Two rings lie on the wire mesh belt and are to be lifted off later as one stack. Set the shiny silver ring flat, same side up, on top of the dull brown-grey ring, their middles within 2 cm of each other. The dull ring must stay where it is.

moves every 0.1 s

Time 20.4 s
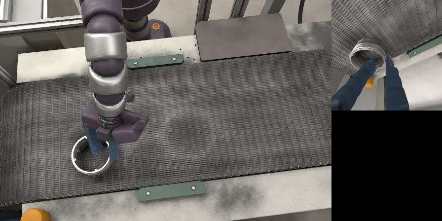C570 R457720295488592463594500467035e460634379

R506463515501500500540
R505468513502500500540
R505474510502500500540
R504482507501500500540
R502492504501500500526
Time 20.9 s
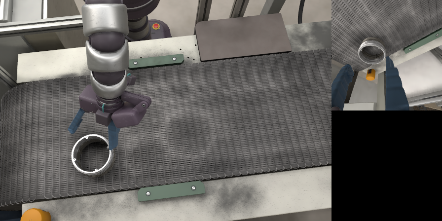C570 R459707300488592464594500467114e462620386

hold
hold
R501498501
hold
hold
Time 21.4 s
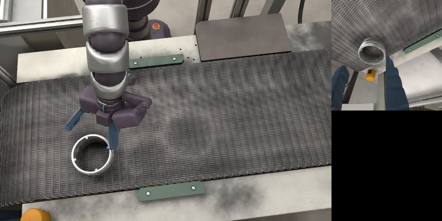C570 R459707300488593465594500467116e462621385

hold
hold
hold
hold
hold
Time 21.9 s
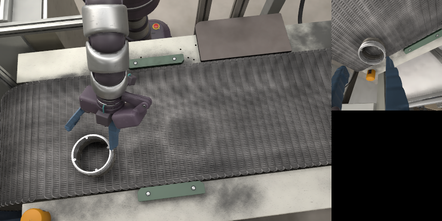C570 R459707300488593465594500467116e462621385

hold
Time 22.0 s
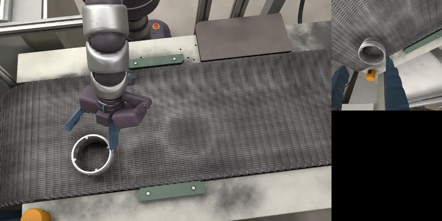C570 R459707300488593465594500467116e462621385

hold
hold
hold
hold
hold
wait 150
done
